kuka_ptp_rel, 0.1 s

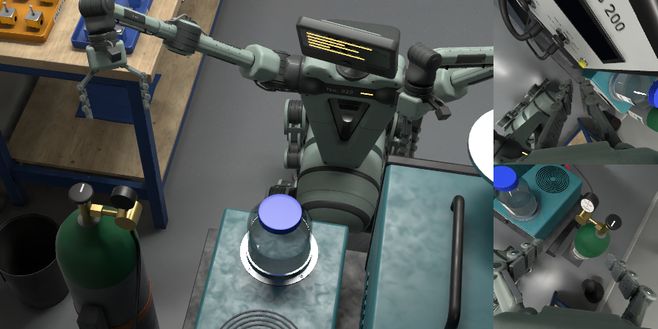R joints -31 138 74 25 -69 111 -34, 549 -501 1118, 54 25 -80, 41 -91 0, 116. L joints 159 36 -112 92 -52 98 -70, 461 156 1013, 35 0 -94, 81 -51 30, 13. Torso joints 75. Camera 1672 39 2500, -59 -13 -79, -19 98 -2

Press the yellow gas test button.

R: PTP_REL {A1 -0.01, A2 0.18, A3 -0.01, A4 -0.31, A5 -0.02, A6 0.07, A7 -0.13}
L: PTP_REL {A1 -0.56, A2 1.01, A3 1.17, A4 1.65, A5 -1.51, A6 -0.65, A7 5.05}
L: GRIP(7.1)
